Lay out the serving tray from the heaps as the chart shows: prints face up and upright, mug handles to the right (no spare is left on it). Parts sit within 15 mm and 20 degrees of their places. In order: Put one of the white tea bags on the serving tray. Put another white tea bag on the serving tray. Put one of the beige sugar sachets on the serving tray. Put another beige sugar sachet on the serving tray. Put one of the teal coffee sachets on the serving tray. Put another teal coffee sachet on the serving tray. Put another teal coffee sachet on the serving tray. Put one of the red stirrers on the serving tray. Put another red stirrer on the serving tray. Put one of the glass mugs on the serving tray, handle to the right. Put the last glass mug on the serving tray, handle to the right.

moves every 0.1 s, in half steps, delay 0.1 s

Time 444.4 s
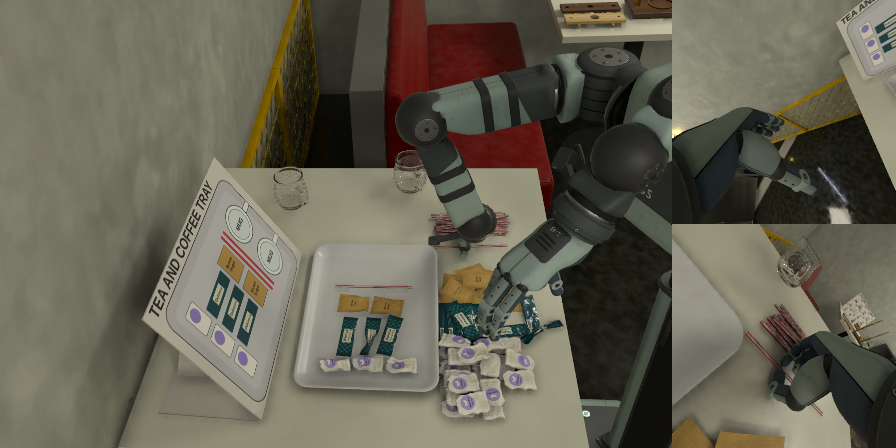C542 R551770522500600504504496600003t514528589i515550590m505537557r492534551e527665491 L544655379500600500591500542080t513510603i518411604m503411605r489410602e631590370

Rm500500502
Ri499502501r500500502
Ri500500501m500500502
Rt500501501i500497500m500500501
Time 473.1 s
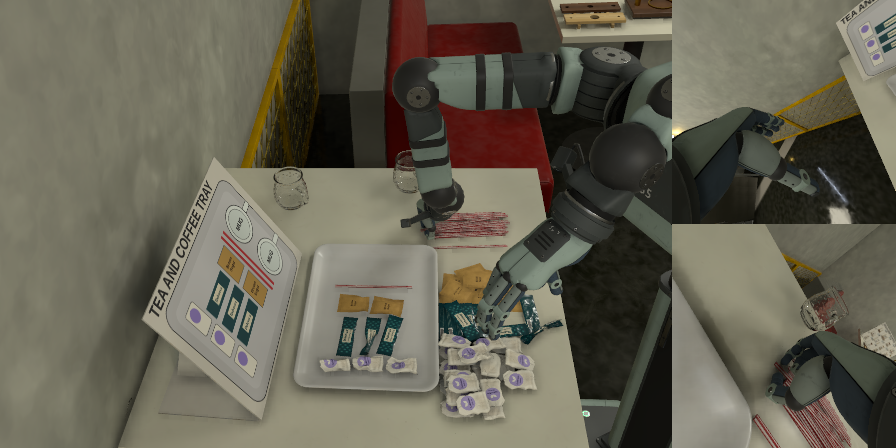C542 R533769535500600500482500598007t514525590i515553592m505537562r491534556e527656505 L544655380500600500591500542080t513510603i518411604m503411605r489410602e631590370

hold
hold
hold
hold
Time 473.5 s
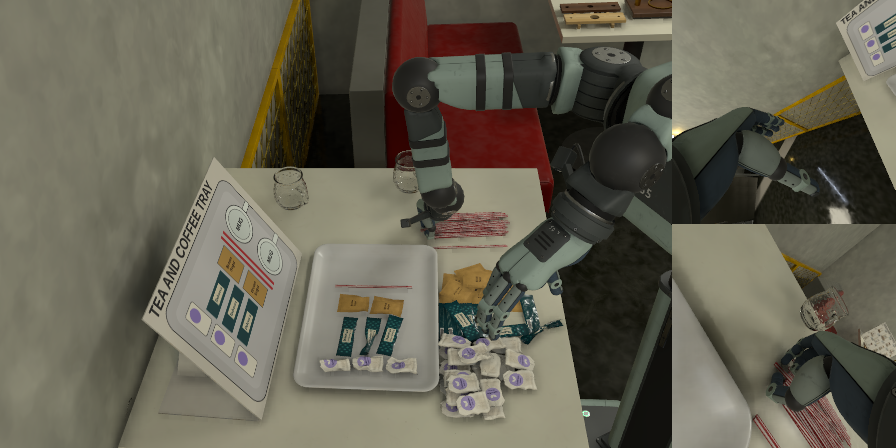C542 R533769535500600500482500598007t514525591i515554592m505536563r492534556e527656505 L544655380500600500591500542080t513510603i518411604m503411605r489410602e631590370

hold
hold
hold
hold
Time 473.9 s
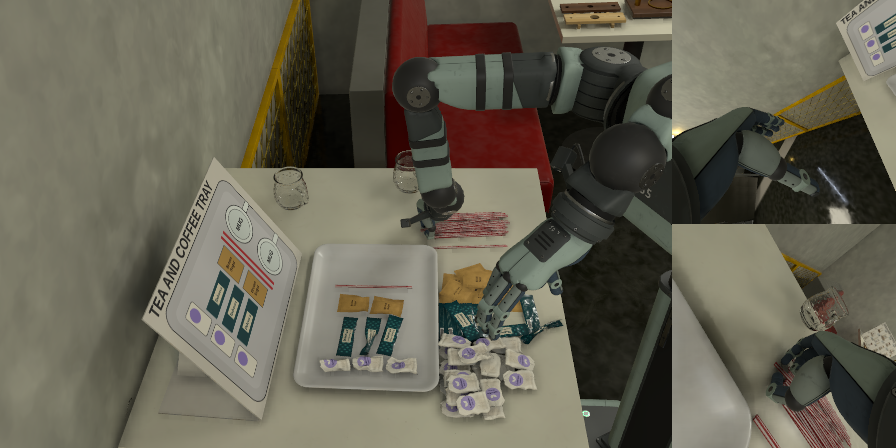C542 R533769535500600500482500598007t514525591i515554592m505536563r492534556e527656505 L544655380500600500591500542080t513510603i518411604m503411605r489410602e631590370

hold
R503500500
R503502500t500502500i500498500
Rt500505500i500495500
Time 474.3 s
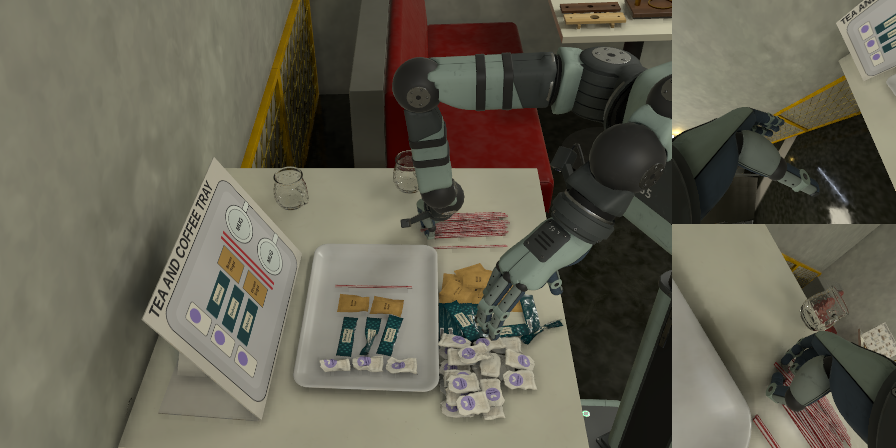C542 R533769535500600500482500598007t514525591i515554592m505536563r492534556e527656505 L544655380500600500591500542080t513510603i518411604m503411605r489410602e631590370

Ri500494500
Ri501494500
Rt500502500i501494500
Rt500502500i501494499
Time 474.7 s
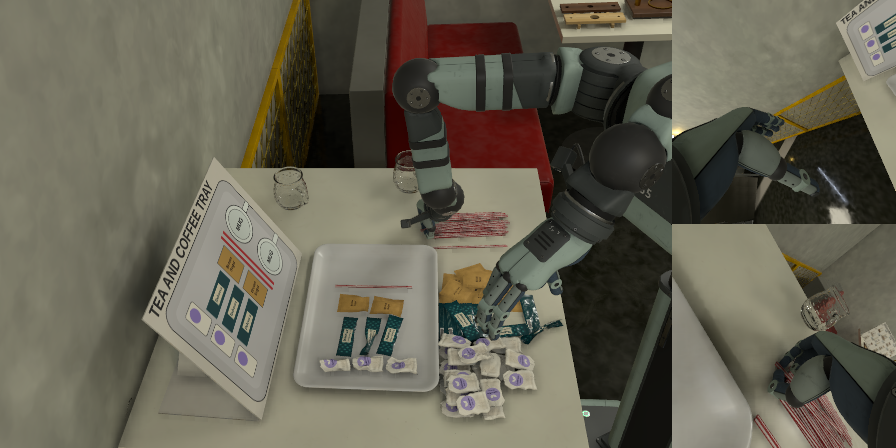C542 R533769535500600500482500598000t515530591i515548592m505536562r492534556e527657505 L544655380500600500591500542080t513510603i518411604m503411605r489410602e631590370

Rt500503500
Rt500500498i500498498m500500499
Rt501503497i501497497m500500497r500500497
hold
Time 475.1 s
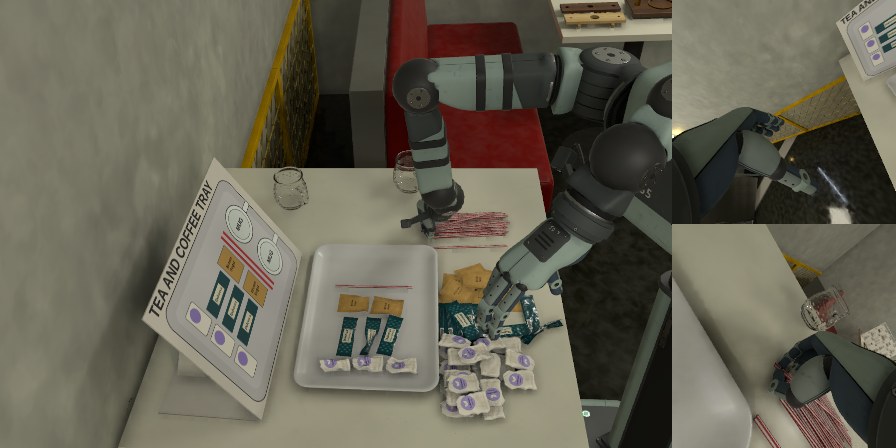C542 R533769535500600500482500598000t514530591i516545592m505536562r492534556e527657505 L544655380500600500591500542080t513510603i518411604m503411605r489410602e631590370

Rt501505498i501496498m500500497
Rt500504499i500496499m500500497r500500498
Rr500500498
R503490500m500500497r500500498
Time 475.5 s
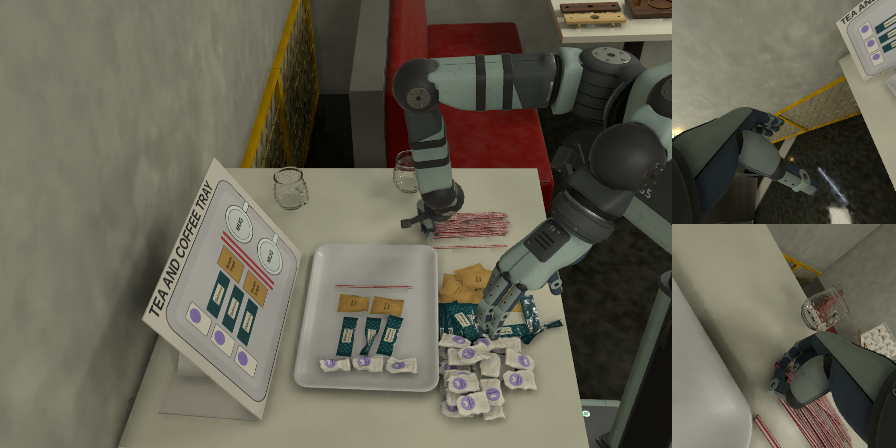C542 R533769535500600500482500598000t515531590i516545592m505536558r492534552e527657505 L544655380500600500591500542080t513510603i518411604m503411605r489410602e631590370

R501482499
R500476497m500500498r500500498
R502472496
R499462490
